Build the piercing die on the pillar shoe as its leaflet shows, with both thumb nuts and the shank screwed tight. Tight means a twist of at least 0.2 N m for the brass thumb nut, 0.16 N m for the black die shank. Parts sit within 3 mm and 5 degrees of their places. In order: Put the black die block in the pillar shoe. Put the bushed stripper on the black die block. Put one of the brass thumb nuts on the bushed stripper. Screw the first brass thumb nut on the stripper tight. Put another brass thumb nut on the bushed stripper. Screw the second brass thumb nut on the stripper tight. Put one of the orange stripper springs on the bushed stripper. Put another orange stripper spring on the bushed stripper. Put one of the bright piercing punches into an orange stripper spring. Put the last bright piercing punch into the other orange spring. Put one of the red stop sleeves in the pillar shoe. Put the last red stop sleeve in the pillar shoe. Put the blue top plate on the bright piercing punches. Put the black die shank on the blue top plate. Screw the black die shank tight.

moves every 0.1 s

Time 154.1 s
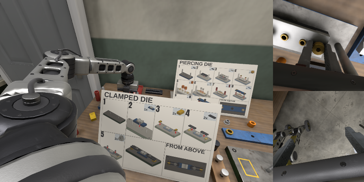C536 R620543180500600499561500420110e588519237 L487618391500600500599500484025e436540345 E552536

hold
L501501500500503499500
L501501500500516500500e501498501
L501501500500531500500
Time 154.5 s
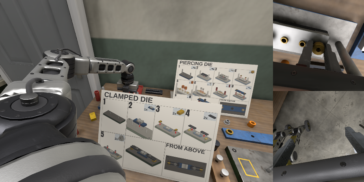C536 R620543180500600499561500420110e588519237 L487618391500600500595500469025e436540345 E552536

L501501500500539500500
L501501500500541500500
L501501501500541500500
L501501501500540500500
